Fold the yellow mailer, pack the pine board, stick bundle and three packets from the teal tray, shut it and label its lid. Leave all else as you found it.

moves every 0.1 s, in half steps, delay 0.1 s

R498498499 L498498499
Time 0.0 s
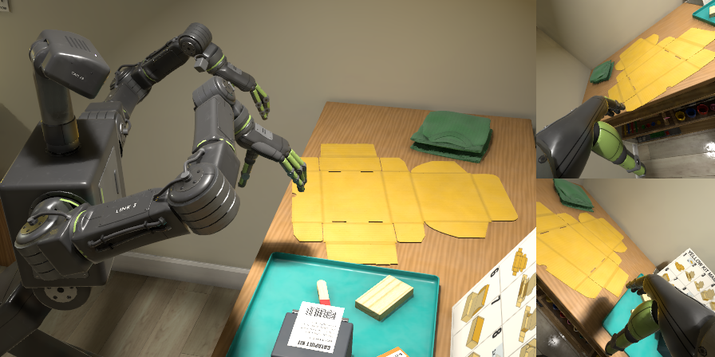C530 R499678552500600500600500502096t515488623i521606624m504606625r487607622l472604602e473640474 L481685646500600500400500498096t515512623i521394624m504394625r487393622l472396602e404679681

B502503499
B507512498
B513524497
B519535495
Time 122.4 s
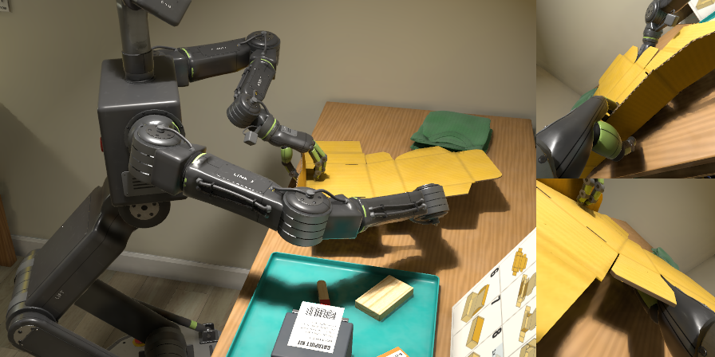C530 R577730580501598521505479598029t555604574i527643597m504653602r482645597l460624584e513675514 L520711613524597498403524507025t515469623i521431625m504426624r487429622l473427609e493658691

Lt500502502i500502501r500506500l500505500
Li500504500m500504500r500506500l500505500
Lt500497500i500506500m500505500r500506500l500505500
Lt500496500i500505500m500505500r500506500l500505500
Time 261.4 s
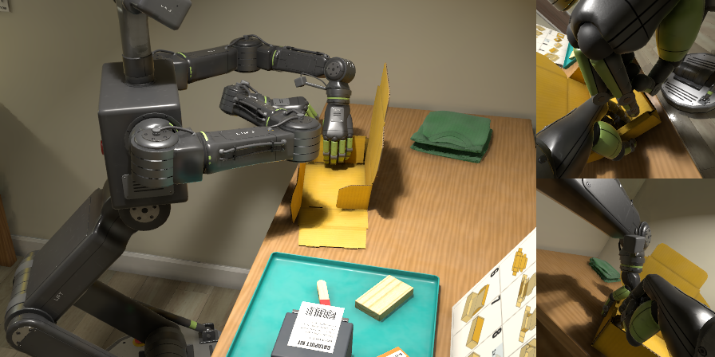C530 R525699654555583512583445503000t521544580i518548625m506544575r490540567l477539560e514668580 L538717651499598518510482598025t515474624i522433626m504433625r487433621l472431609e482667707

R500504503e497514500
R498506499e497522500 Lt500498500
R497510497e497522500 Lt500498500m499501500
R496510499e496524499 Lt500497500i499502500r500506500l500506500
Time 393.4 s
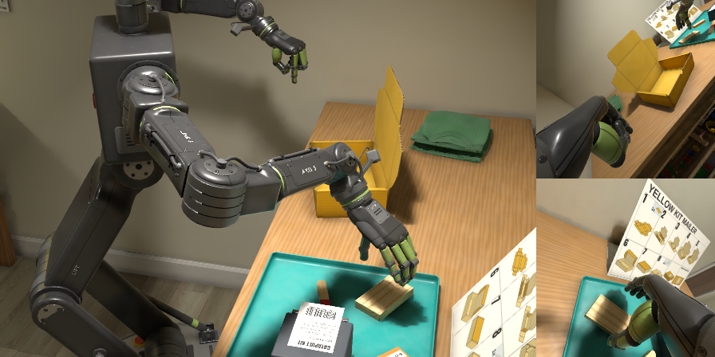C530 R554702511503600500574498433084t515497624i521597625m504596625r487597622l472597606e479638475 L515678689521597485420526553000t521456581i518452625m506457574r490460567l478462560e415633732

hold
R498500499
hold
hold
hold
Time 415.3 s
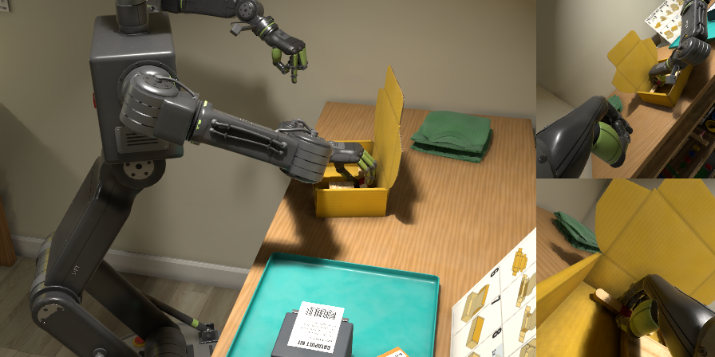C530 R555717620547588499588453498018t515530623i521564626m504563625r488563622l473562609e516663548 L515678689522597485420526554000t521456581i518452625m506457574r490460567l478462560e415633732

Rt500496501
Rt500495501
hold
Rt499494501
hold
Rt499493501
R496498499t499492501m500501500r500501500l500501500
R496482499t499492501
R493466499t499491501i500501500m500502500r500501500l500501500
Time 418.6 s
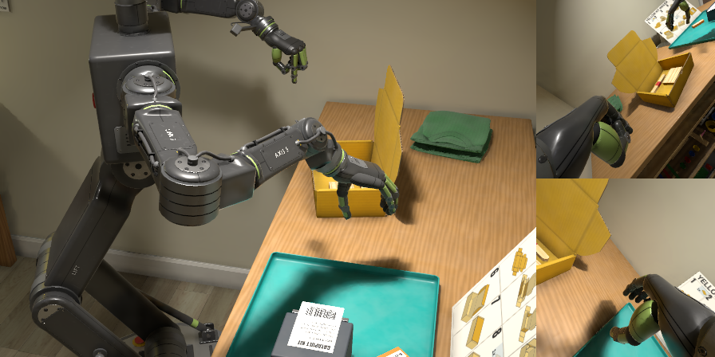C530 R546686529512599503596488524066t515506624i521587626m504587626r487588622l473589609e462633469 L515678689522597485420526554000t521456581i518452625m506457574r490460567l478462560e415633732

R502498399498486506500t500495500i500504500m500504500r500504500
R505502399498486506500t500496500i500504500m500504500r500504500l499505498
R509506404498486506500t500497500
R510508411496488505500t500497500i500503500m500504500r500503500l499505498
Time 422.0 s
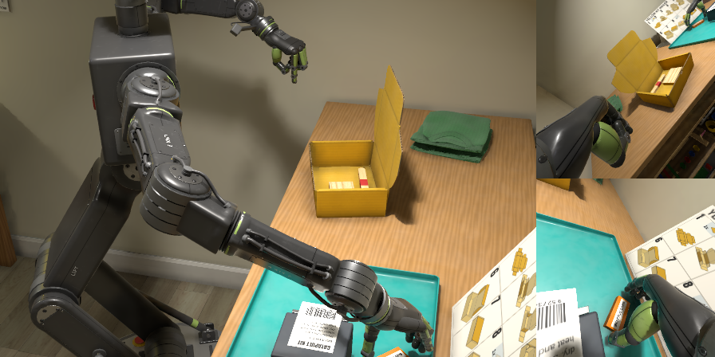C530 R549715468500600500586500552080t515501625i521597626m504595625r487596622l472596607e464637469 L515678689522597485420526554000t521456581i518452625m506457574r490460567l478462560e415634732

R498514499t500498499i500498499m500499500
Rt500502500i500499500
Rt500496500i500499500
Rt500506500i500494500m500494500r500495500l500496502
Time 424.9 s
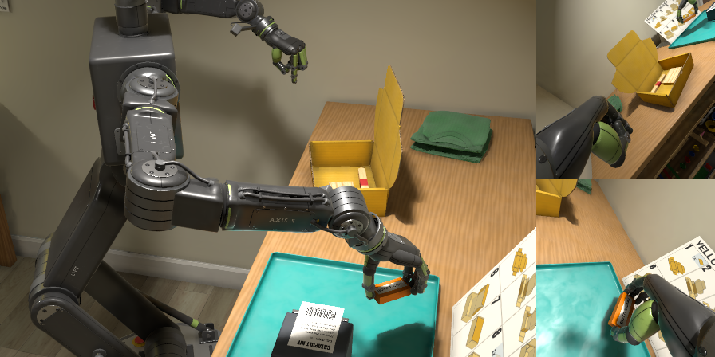C530 R550695496500600500592500538061t515510625i521586626m504586625r487581622l472583609e457633467 L515678689522597485420526554000t521456581i518452625m506457574r490460567l478462560e415634732

R493486594501514498500
R492486598501514498500
R492490604500516500500
R492494607500516500500
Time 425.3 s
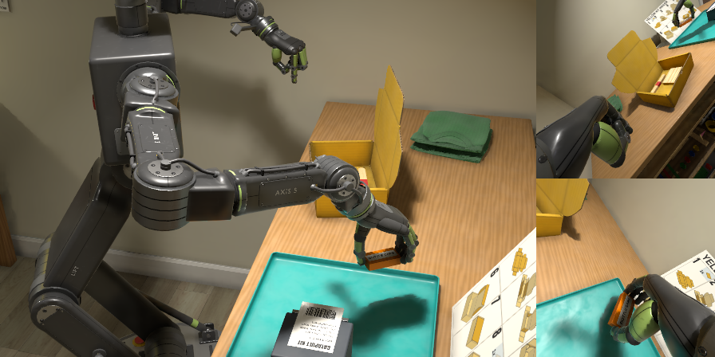C530 R549693517500600500596500528061t515510625i521586626m504586625r487581622l472583609e463634469 L515678689522597485420526554000t521456581i518452625m506457574r490460567l478462560e415634732

R491498608502514501500e562508519
R488500609502514501500e573506526
R485500609500514500500
R481498608500514500500
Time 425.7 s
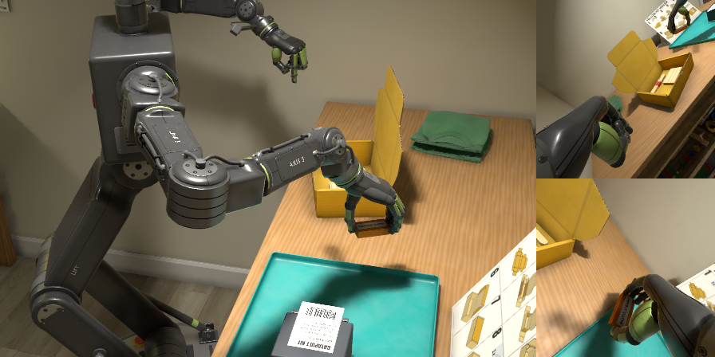C530 R547693539500600500598500519061t515510625i521586626m504586625r487581622l472583609e478637475 L515678689521597486420526554000t521456581i518452625m506457574r490460567l478462560e415634732

R480496606500514500500
R483498602500514500500
R486500599500514500500e586512574
R490502597500512500500e583508585
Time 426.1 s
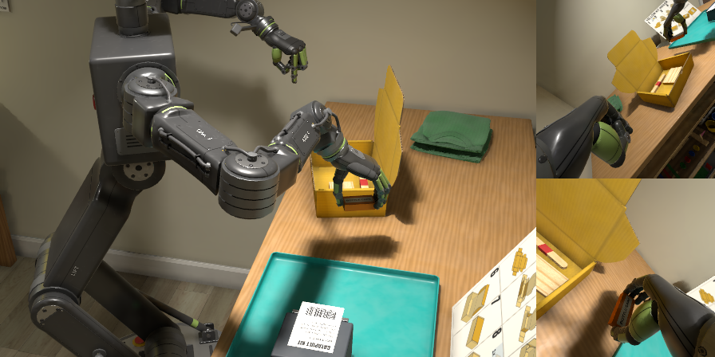C530 R544693565500600499600500507061t515510625i521586626m504586625r487581622l472583609e497640489 L515678689522597485420526554000t521456581i518452625m506457574r490460567l478462560e415633732

R493502594500510500500e573510587
R493502591502508501500e563512589
R494500590
R494502587
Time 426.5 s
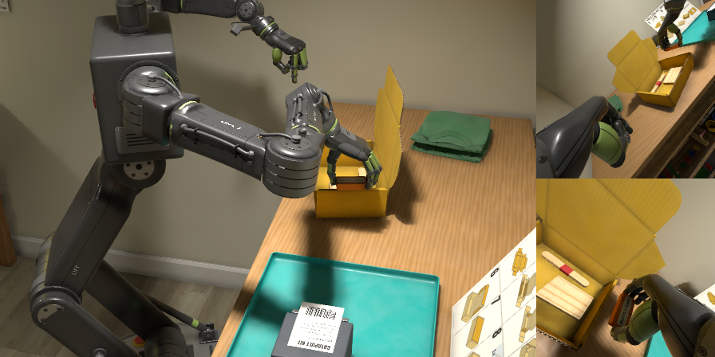C530 R543694583500600500600500501061t515510625i521586626m504586625r487581622l472583609e512642508 L515679689521597485420526554000t521456581i518452625m506457574r490460567l478462560e415634732

R496504581501500498500
R498510572
R499512562e519506567
R498510554
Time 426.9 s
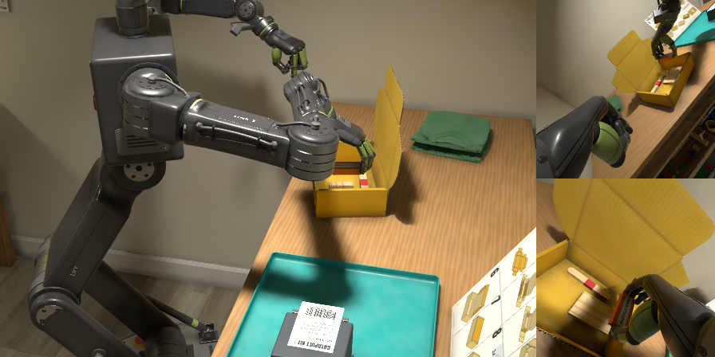C530 R543696603500600500600500501061t515510625i521586626m504586625r487581622l472583609e518645525 L515678689522597485420526554000t521456581i518452625m506457574r490460567l478462560e415634732

R497510540
R496514529
R497522521
R498532517
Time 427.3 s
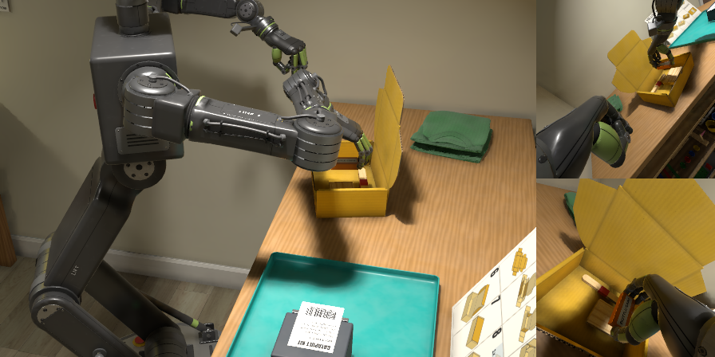C530 R542700611500600500600500501061t515510625i521586626m504586625r487581622l472583609e520647533 L515678689522597485420526554000t521456581i518452625m506457574r490460567l478462560e415634732

R498540511
R498544509
R499540504
R500534500e498512506
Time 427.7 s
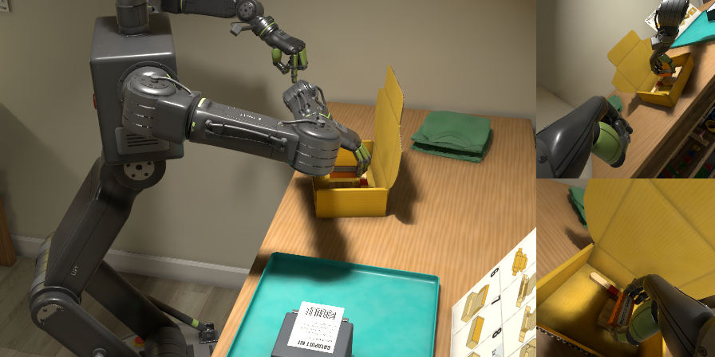C530 R542709613500600500600500501061t515510625i521586626m504586625r487581622l472583609e519653536 L515678689522597485420526554000t521456581i518452625m506457574r490460567l478462560e415634732

R498532496
R500528497t500509500i500495500m500496500
R500518497t500503500i500498500m500499500
Rt500499500i500501500m500501500r500501500l500501500
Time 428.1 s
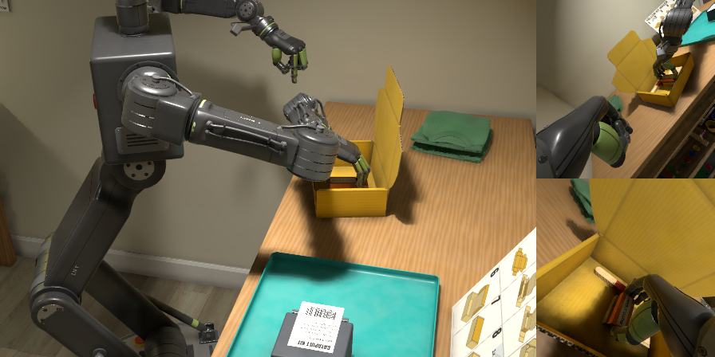C530 R543715613500600500600500501061t515509625i521586626m504586625r487581622l472583609e518655536 L515678689522597485420526554000t521456581i518452625m506457574r490460567l478462560e415633732

R497506497t500497500i500504500m500504500r500504500l500503500
Rt500495500i500505500m500505500r500506500
Rt500492500i500507500m500507500r500511500l500508499
Rt500494500i500503500m500503500
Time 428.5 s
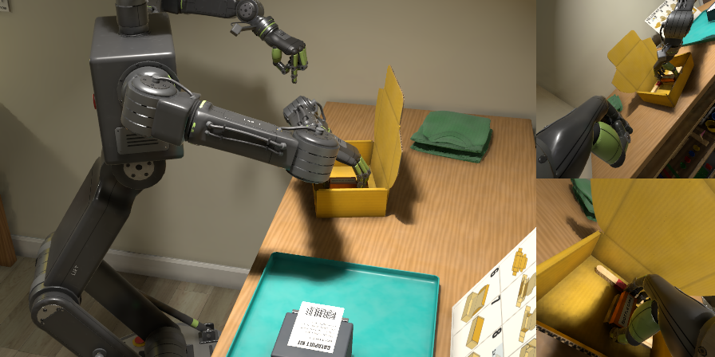C530 R543716613500600500600500501070t515505625i521590626m504590625r487585622l472586609e518655536 L515678689521597485420526554000t521456581i518452625m506457574r490460567l478462560e415634732

Rt500497500
Rl500503499
hold
hold
hold
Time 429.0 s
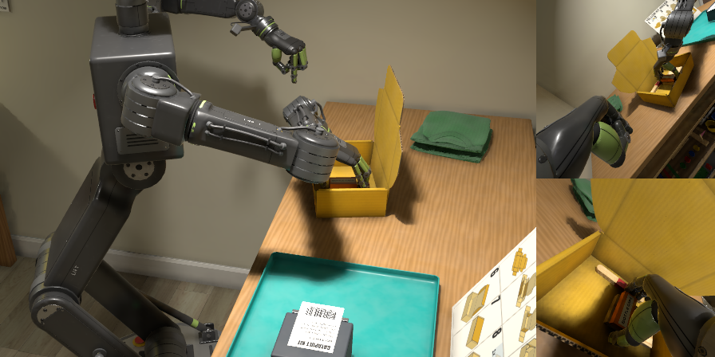C530 R543716613500600500600500501077t515501625i521592626m504593625r487593622l472594608e518655536 L515678689522597485420526554000t521456581i518452625m506457574r490460567l478462560e415633732

R500498497
R500498494
hold
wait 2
R498480499
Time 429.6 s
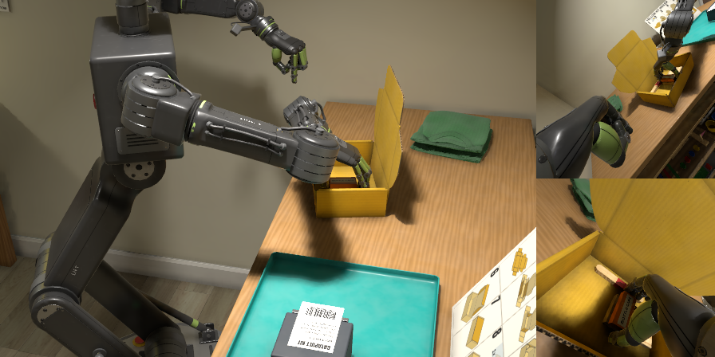C530 R543716613500600500600500501077t515501625i521592626m504593625r487593622l472594608e518655536 L515678689522597485420526554000t521456581i518452625m506457574r490460567l478462560e415633732

R498460499
R498452499
R497454497
R498452490e507472495
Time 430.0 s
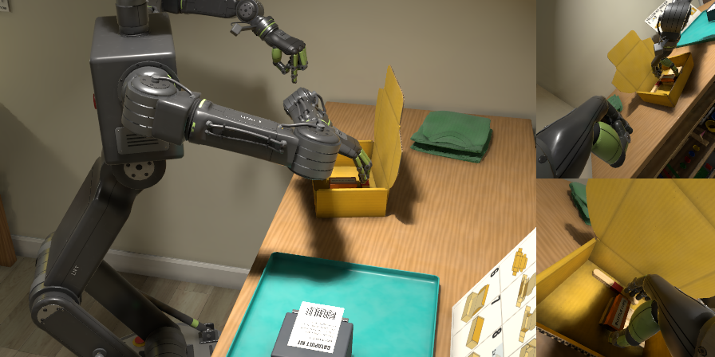C530 R543708613500600500600500501077t515501625i521592626m504593625r487593622l472594608e519651535 L515678689522597485420526554000t521456581i518452625m506457574r490460567l478462560e415633732

R496450483e505468488
R495450472
R497456461
R499472452500502500500
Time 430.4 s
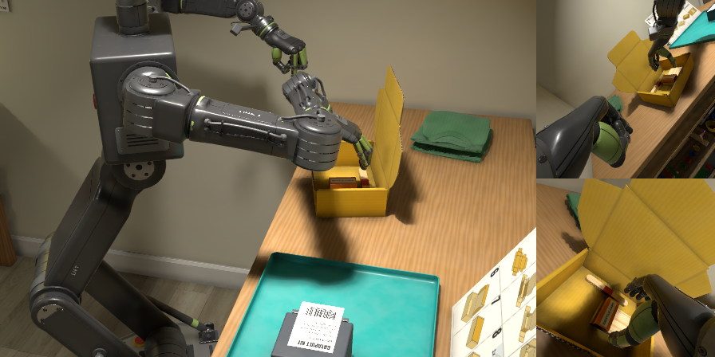C530 R542697608500600500600500501077t515501625i521592626m504593625r487593622l472594608e519645529 L515678689522597485420526554000t521456581i518452625m506457574r490460567l478462560e415633732

R500480448
R498488438499504502500
R496490428
R497490418500504500500e472486426
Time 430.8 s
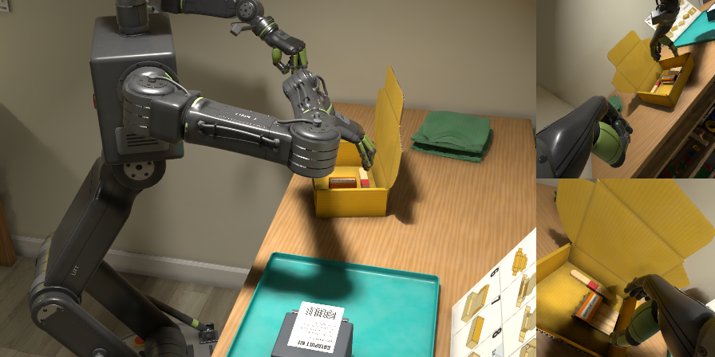C530 R542694596500600500600500499077t515501625i521592626m504593625r487593622l472594608e516644517 L515678689522597485420526554000t521456581i518452625m506457574r490460567l478462560e415633732

R498490411500504500500r500501500l500501500e464482419
R499488406500504500500
R499488404500506500500t500498500i500502500m500502500r500502500l500502499
R499486404500508500500
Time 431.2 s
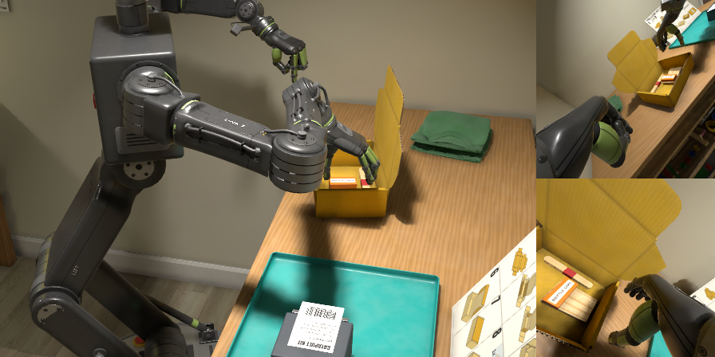C530 R542691574500600500600500495077t515500625i521593626m504593625r487594622l472594608e506641498 L515678689522597485420526554000t521456581i518452625m506457574r490460567l478462560e415633732

R500486402500508500500t500497500i500503500m500504500r500503500l500504498
R500486399503508500500
R498486398503508500500t500497500i500503500m500503500r500503500l500505498
R498486392502508501500
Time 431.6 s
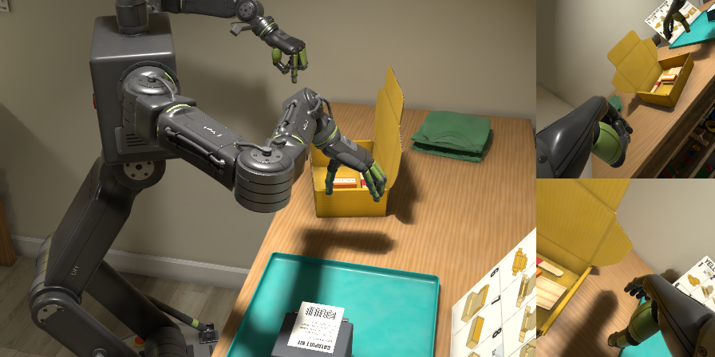C530 R542689555501600501599500489083t515498625i521596626m504596626r487596622l473594607e489638481 L515678689522597485420526554000t521456581i518452625m506457574r490460567l478462560e415633732

R499484388500510500500t500497500i500504500m500503500r500504500l499505498
R500486387501510498500
R500488387503510500500t500497500i500503500m500504500r500504500l500503499
R499490388503510500500l500502499
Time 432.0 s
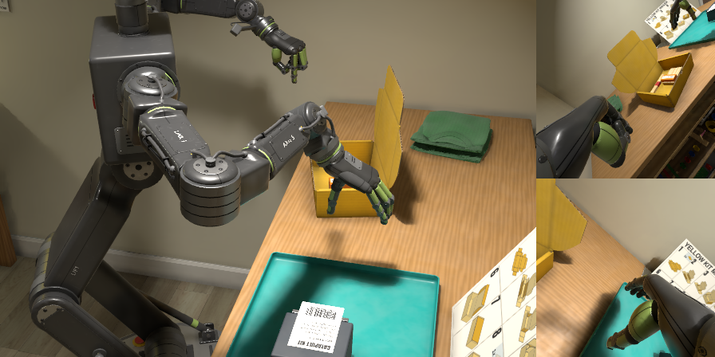C530 R542686527501600503598500481092t515494624i521601626m504600626r487601622l472600605e468635470 L515678689522597485420526554000t521456581i518452625m506457574r490460567l478462560e415633732

R499494391500508500500t500497500i500502500m500503500r500503500l500503499
R498496392500508500500
R494498394501508498500t500498499i500502499m500503499r500502500l500502499e430496487
R489500396501508498500m500502500e436500492
